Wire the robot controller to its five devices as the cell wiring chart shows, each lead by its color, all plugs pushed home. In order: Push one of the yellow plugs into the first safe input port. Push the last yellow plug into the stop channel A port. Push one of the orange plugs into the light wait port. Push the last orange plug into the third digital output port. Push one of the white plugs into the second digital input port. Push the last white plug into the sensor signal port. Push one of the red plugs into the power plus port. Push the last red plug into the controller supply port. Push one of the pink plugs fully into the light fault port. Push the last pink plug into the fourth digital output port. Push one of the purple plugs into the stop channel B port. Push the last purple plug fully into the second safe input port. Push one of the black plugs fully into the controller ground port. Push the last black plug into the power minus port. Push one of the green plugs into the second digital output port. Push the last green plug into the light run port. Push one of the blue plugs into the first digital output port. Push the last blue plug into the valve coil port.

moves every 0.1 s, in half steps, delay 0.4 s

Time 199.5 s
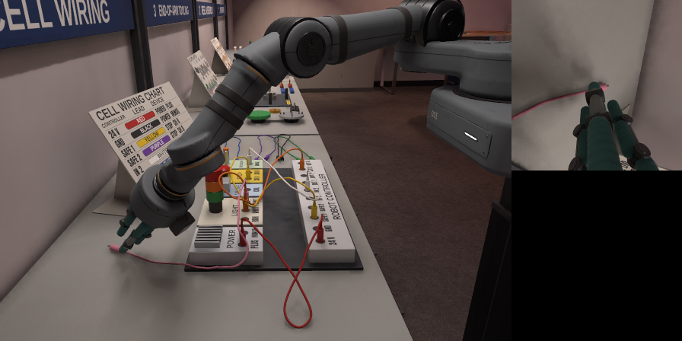C521 R430606427442573537423466447028e513514419

R491514507503498507500
R498516502
R500510500
hold
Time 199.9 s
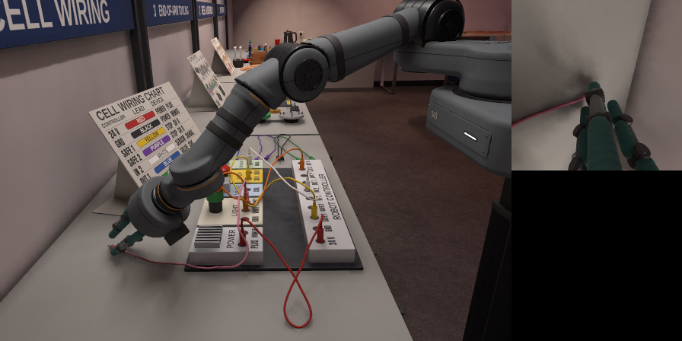C521 R424610431435566538428463442028e513524422

hold
R500510500498500498490
R500510500498500498490
R500510500500500498490
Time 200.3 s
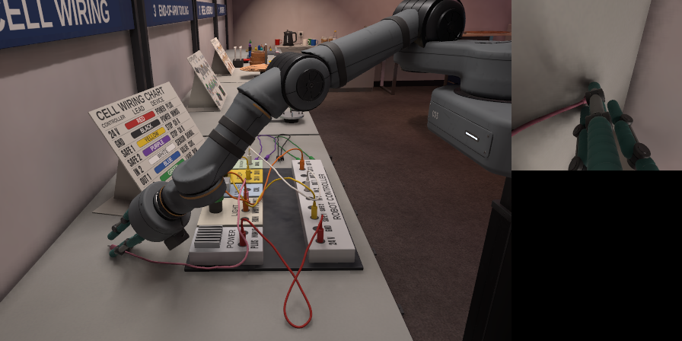C521 R423612432433564539429461441028e514528422

hold
hold
hold
hold
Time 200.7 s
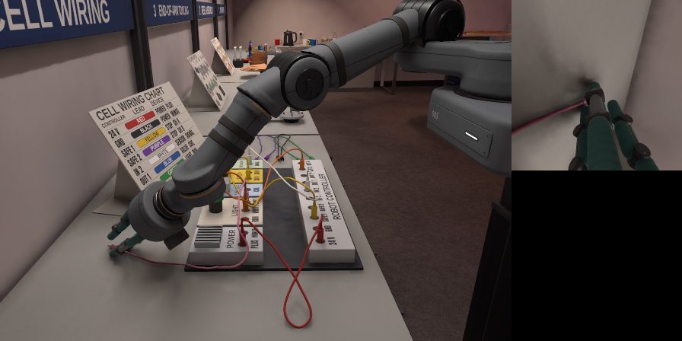C521 R423612432433564538429461441028e514528422

R500508502498500500490
R501506506500500500500
hold
R499504504500500500497
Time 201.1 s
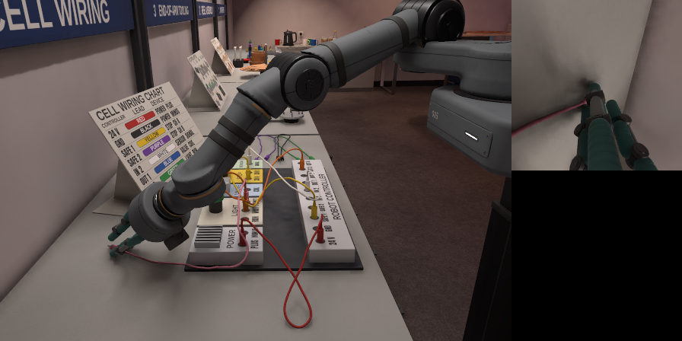C521 R423612431434564538429462441020e514528422

R499504504500500500492
R499504504500500500492
R499504504500502498492
hold
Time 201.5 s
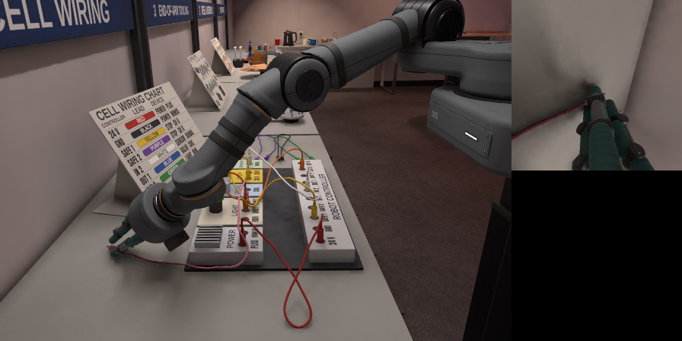C521 R423612431433564538429461441016e514528422

R500504502500500500500
hold
hold
R500492502500502498500
